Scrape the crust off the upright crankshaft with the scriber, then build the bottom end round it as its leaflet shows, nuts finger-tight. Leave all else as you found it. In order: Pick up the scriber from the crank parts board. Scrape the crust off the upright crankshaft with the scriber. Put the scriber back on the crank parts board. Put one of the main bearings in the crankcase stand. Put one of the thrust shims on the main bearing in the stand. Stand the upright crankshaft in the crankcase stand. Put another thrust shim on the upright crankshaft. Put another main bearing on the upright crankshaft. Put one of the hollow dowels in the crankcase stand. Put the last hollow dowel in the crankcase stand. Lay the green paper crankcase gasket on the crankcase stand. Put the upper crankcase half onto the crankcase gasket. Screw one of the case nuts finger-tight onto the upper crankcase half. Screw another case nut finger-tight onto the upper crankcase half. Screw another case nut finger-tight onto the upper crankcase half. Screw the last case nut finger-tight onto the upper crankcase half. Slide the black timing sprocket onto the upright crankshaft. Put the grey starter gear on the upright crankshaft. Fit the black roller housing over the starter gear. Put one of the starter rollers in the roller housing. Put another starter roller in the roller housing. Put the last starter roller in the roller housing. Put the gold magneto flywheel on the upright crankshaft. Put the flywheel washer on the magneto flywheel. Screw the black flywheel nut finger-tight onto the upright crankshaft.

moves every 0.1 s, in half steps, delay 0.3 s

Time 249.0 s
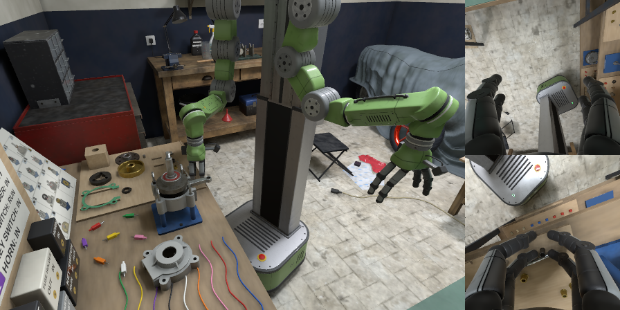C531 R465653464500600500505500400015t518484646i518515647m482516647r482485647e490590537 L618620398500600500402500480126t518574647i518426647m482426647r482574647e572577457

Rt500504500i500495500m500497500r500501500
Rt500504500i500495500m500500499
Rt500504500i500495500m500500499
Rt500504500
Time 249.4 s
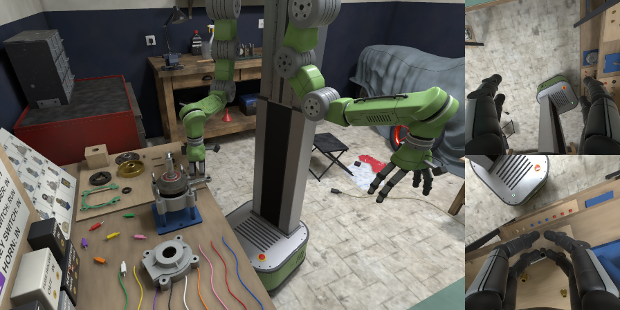C531 R465653464500600500505500400004t518489646i518509647m482512647r482488647e490590537 L618620398500600500402500480126t518574647i518426647m482426647r482574647e572577457

Rt500501499i500497498m500496498r500505498
Rt500504497i500492495m500490496r500510496
Rt500507496i500487493m500486495r500514494
Rt500508496i500487494m500486495r500514494
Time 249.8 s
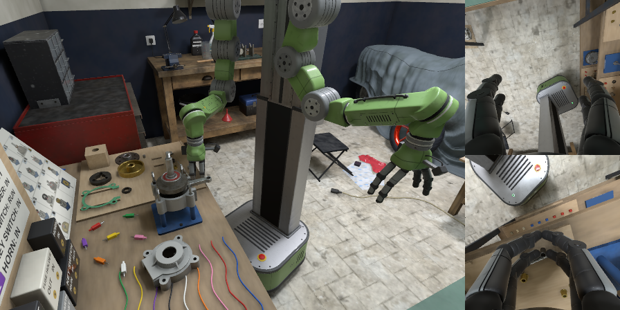C531 R465653464500600500505500400000t518493647i518506648m482513647r482488647e490590537 L618620398500600500402500480126t518574647i518426647m482426647r482574647e572577457

R501494503
R501484503
R499474502
R499464504
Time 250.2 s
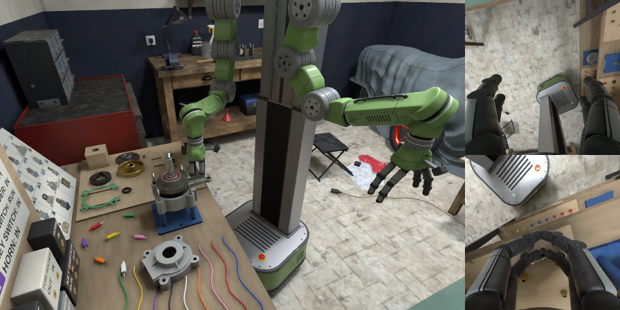C531 R465653464500600500505500400000t518493646i518504646m482511646r482489646e490590537 L618620398500600500402500480126t518574647i518426647m482426647r482574647e572577457

R499468502
R501482503
hold
hold
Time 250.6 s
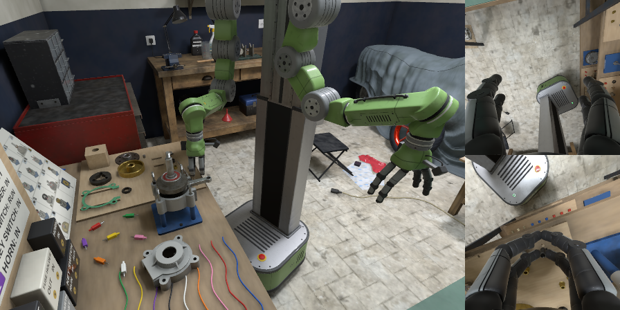C531 R465647464500600499505499400000t518493646i518504646m482511646r482489646e490590538 L618620398500600500402500480126t518574647i518426647m482426647r482574647e572577457

R499500502
R501490492
R504474472500502500500
R508454450500504500500
R510438433500506500500
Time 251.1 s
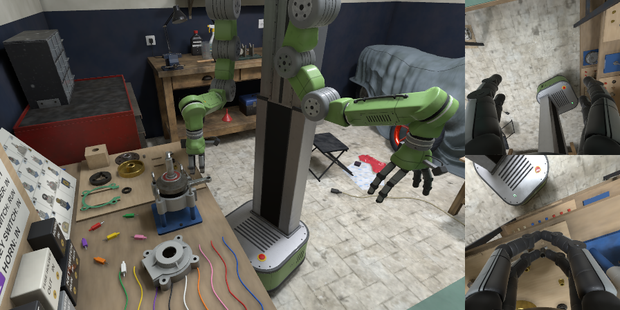C531 R466646464500600500505500400000t518493646i518504646m482511646r482489646e490590537 L618620398500600500402500480126t518574647i518426647m482426647r482574647e572577457

R511426425500508500500
R510420421501510498500
R511418419501510498500
R510420416500510500500
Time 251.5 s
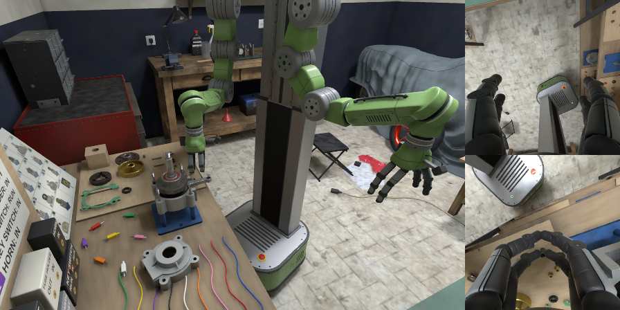C531 R467637455500600500503500400000t518493646i518504646m482511646r482489646e488588528 L618620398500600500402500480126t518574647i518426647m482426647r482574647e572577457

R509424414500510500500
R508430409498510499500
R509446407498508499500
R507470407498508499500
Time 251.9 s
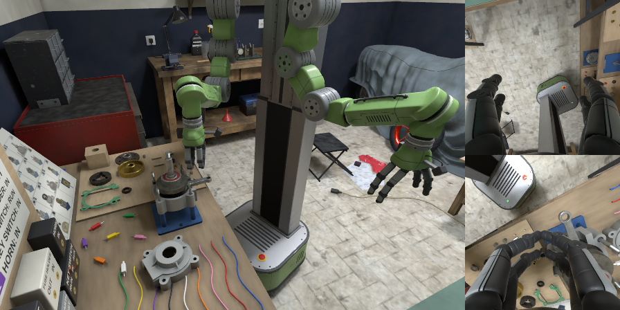C531 R469621437500600501496501400000t518493646i518504646m482511646r482489646e485580509 L618620398500600500402500480126t518574647i518426647m482426647r482574647e572577457

R503496422498506499500
R501520451
R499526478497502501500
R500516496
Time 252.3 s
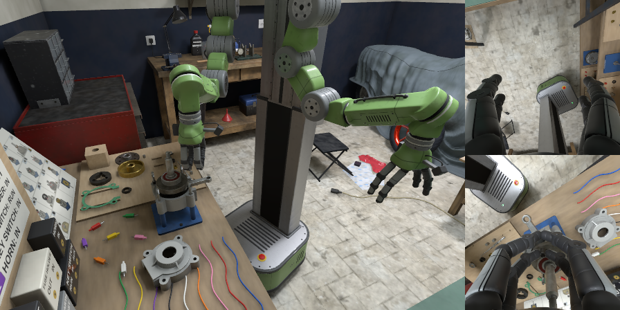C531 R471610417500600501489501401000t518493646i518504646m482511646r482489646e483568490 L618620398500600500402500480126t518574647i518426647m482426647r482574647e572577457

hold
hold
hold
hold
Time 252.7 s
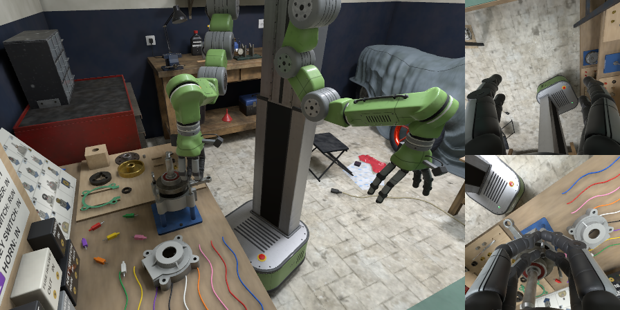C531 R471614410500600501487501401000t518493646i518504646m482511646r482489646e483565485 L618620398500600500402500480126t518574647i518426647m482426647r482574647e572577458

R499502502
R501504503
R501510503
R501518503
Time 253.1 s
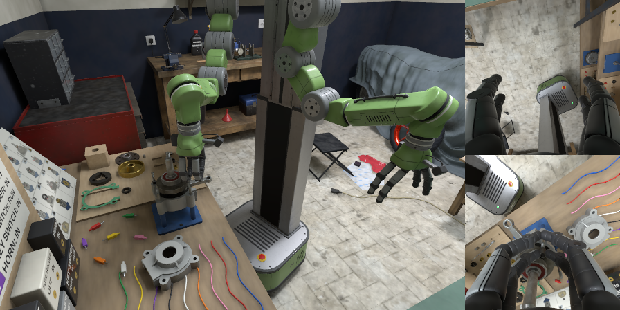C531 R471614410500600500487500401000t518493646i518504646m482511646r482489646e483565485 L618620398500600500402500480126t518574647i518426647m482426647r482574647e572577457

R499528504
R500536504
R501540503
R501536503m500487494
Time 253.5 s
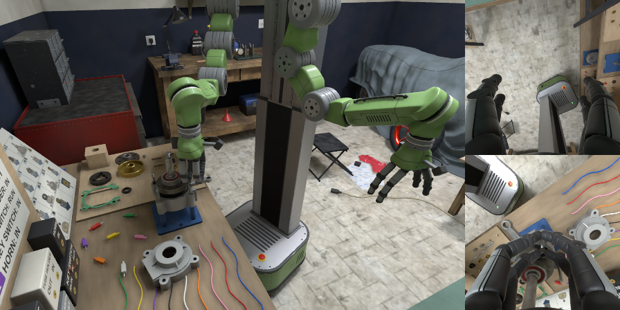C531 R471617410500600500487500401000t518493646i518504646m482511646r482489646e483566485 L618620398500600500402500480126t518574647i518426647m482426647r482574647e572577457

R499528502
R500520504
R500510504
hold
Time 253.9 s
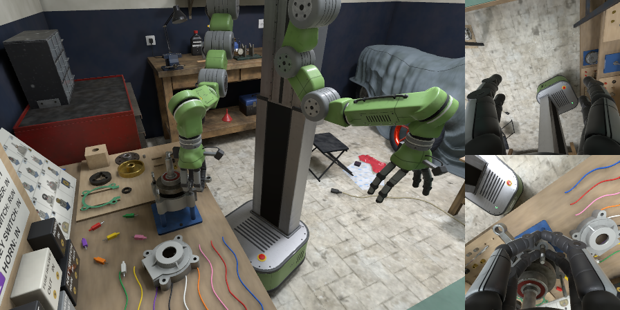C531 R471624410500600501487501401000t518493646i518504646m482511646r482489646e483567486 L618620398500600500402500480126t518574647i518426647m482426647r482574647e572577457

R499500502
hold
Ri500489494
Rt500503498i500495496m500492496r500508496
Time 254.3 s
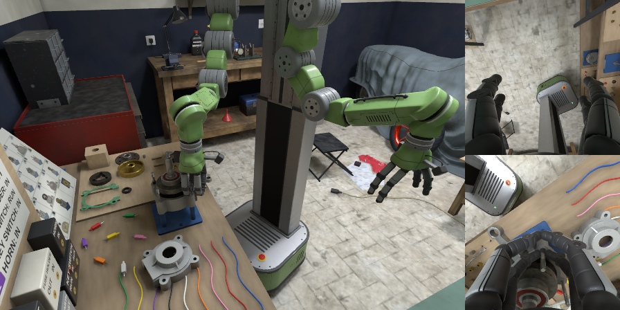C531 R471627410500600500487500401000t518493646i518504646m482511646r482489646e483568486 L618620398500600500402500480126t518574647i518426647m482426647r482574647e572577457

Rt500495500i500506499m500501499r500499499
Rt500489501i500514501m500507500r500492500
Rt500489501i500514502m500508501r500491501
Rm500507501r500492501
Rr500493501
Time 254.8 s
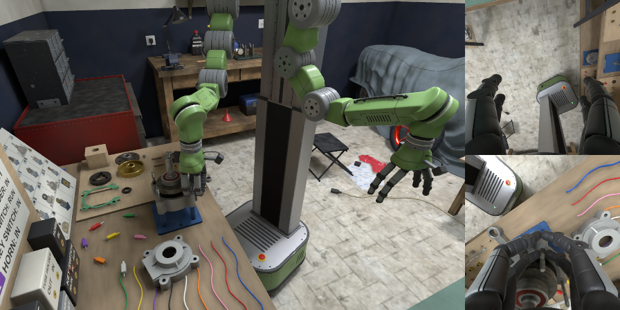C531 R471627410500600500487500401001t518490645i518507645m482512646r482488646e483567486 L618620398500600500402500480126t518574647i518426647m482426647r482574647e572577457

Rm500501500
R500498504r500496501
R500488504
R501474503
